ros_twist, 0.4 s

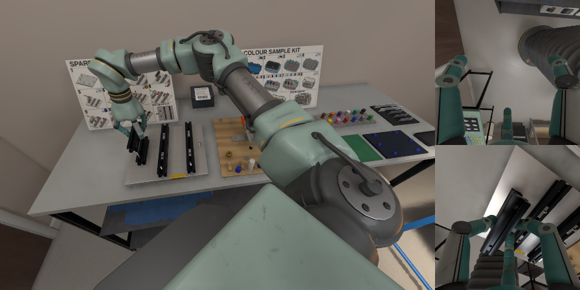R 599 -128 120, 3 4 -100, -56 -82 -5, 27, tips 0 -29 147, 15 11 143, -11 11 144. L 307 334 323, 0 0 -100, 0 -100 0, 142, tips 0 82 147, 71 -41 147, -71 -41 147. Base. Head -43 49. Camera 83 -52 551, 48 -45 -75, -68 -74 0

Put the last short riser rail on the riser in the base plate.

right_twist: {linear: {x: 0.000, y: -0.001, z: -0.020}, angular: {x: 0.00, y: 0.00, z: 0.00}}
right_gripper: {position: 0.011}
right_thumb: {thumb_x: 0.000, thumb_y: 0.000, thumb_z: 0.000}
right_index: {index_x: 0.000, index_y: 0.000, index_z: 0.000}
right_middle: {middle_x: 0.000, middle_y: 0.000, middle_z: 0.000}
left_twist: {linear: {x: 0.000, y: 0.000, z: 0.000}, angular: {x: 0.00, y: 0.00, z: 0.00}}
left_gripper: {position: 0.142}
left_thumb: {thumb_x: 0.000, thumb_y: 0.000, thumb_z: 0.000}
left_index: {index_x: 0.000, index_y: 0.000, index_z: 0.000}
left_middle: {middle_x: 0.000, middle_y: 0.000, middle_z: 0.000}
cmd_vel: {linear: {x: 0.000, y: 0.000}, angular: {z: 0.000}}
head: {pan: 0.00, tilt: 0.00}
